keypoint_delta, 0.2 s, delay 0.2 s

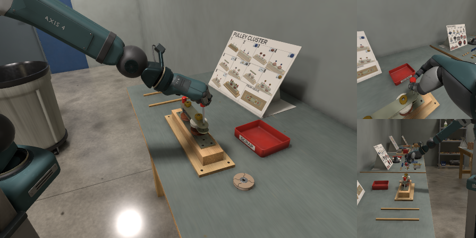R 50 309 611, 34 76 55, 85 0 -53, 5, tips 15 33 124, 16 60 125, 7 45 62. Base. Camera 505, -3 51 86, 100 7 0

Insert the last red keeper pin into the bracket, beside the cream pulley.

R503502502500503494493503499t501514496i502487495m500500500 B500500500
